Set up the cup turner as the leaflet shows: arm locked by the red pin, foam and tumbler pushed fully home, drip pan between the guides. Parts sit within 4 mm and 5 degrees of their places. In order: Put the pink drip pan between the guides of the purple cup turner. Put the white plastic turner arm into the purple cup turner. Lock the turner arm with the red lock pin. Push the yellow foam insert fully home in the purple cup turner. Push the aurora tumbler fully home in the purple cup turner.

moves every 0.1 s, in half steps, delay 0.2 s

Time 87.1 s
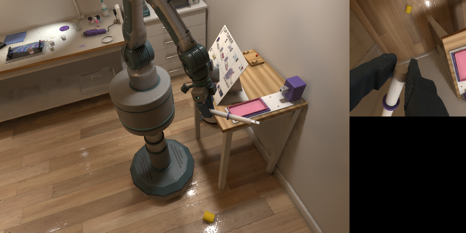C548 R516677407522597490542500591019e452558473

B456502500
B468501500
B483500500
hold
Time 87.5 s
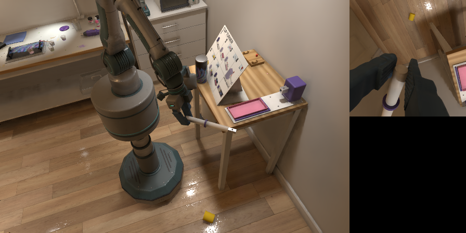C548 R494677401522597490542500591019e431558466

hold
hold
hold
hold
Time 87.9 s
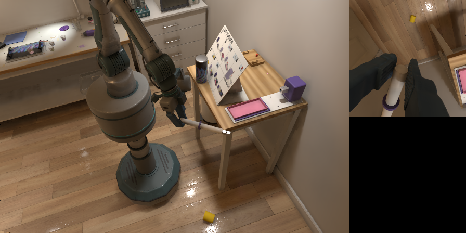C548 R491677399522597490542500591019e427558464

hold
hold
E496500
E477497
E446492
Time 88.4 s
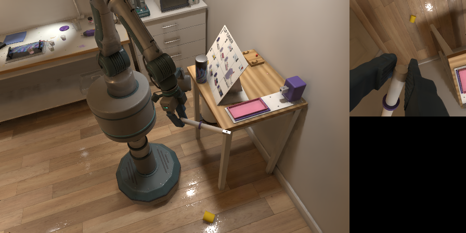C548 R491677399522597490542500591019e427558464

E413488
E392485
E391485
E410487
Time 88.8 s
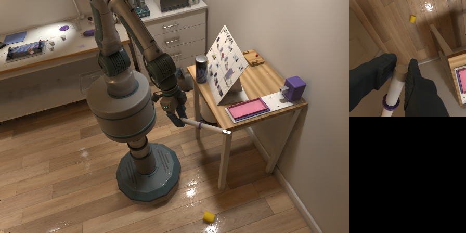C548 R491677399522597490542500591019e427558464

E443492
hold
hold
hold
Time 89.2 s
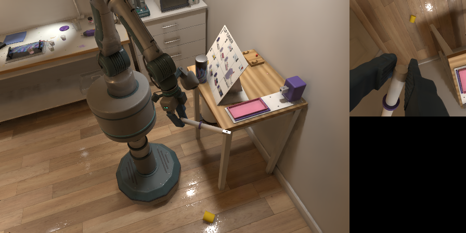C548 R491677399522597490542500591019e427558464

hold
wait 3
R496502502
R496510502e502514499
R498520501e500526500
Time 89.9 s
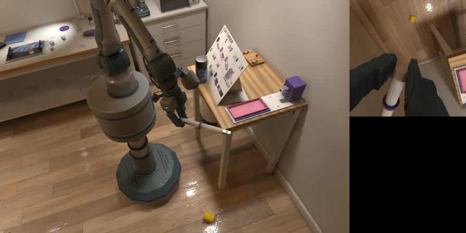C548 R491677399522597490542500591019e427558464

R498528501e500536500
R496534502e500540500
R496544502e501544497
R496550502e504546494
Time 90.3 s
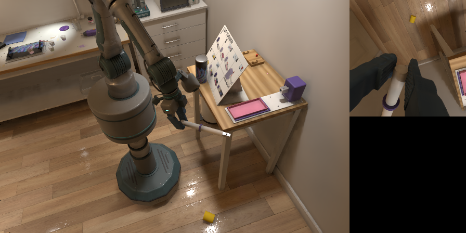C548 R491682399522597490542500591019e427562464

R498548501e504544494
R498542501e501542497
R496538502e500542500
R496538502e500542500
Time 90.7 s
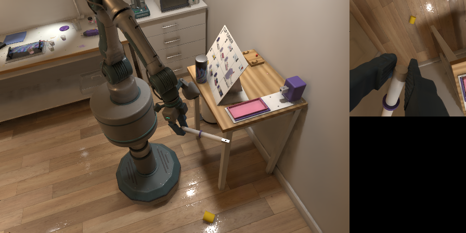C548 R491692399522597490542500591019e428572463

R498540501e502542499
R498538501e502542499
R498536501e500542500
R496538502e500542500
